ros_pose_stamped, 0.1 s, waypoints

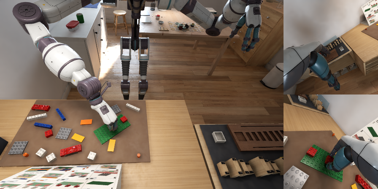R 749 -156 50, 0 0 -100, 81 58 0, 13, tips 20 34 154, 23 81 156, 9 55 82. L 455 544 411, 0 0 -100, -100 0 0, 119, tips 21 13 152, 30 -130 154, 6 -130 154. Base. Camera 1140 -51 748, -66 9 -74, 6 100 6
right_pose: {position: {x: 0.7492, y: -0.1562, z: 0.0498}, orientation: {x: 0.457, y: 0.889, z: -0.001, w: 0.000}}
right_gripper: {position: 0.0133}
right_thumb: {thumb_x: 0.0202, thumb_y: 0.0343, thumb_z: 0.1543}
right_index: {index_x: 0.0228, index_y: 0.0808, index_z: 0.1564}
right_middle: {middle_x: 0.0091, middle_y: 0.0551, middle_z: 0.0820}
left_pose: {position: {x: 0.4548, y: 0.5441, z: 0.4114}, orientation: {x: -0.707, y: 0.707, z: -0.001, w: 0.000}}
left_gripper: {position: 0.1190}
left_thumb: {thumb_x: 0.0214, thumb_y: 0.0135, thumb_z: 0.1519}
left_index: {index_x: 0.0299, index_y: -0.1296, index_z: 0.1536}
left_middle: {middle_x: 0.0057, middle_y: -0.1301, middle_z: 0.1545}
base: {forward: 0.0000, left: 0.0000, turn_left: 0.000}

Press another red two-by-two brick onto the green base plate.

right_pose: {position: {x: 0.7484, y: -0.1551, z: 0.0468}, orientation: {x: 0.458, y: 0.889, z: -0.002, w: -0.001}}
right_gripper: {position: 0.0000}
right_thumb: {thumb_x: 0.0213, thumb_y: 0.0450, thumb_z: 0.1522}
right_index: {index_x: 0.0243, index_y: 0.0698, index_z: 0.1539}
right_middle: {middle_x: 0.0091, middle_y: 0.0551, middle_z: 0.0819}
left_pose: {position: {x: 0.4554, y: 0.5443, z: 0.4112}, orientation: {x: -0.707, y: 0.707, z: 0.000, w: 0.000}}
base: {forward: -0.0005, left: -0.0007, turn_left: 0.000}
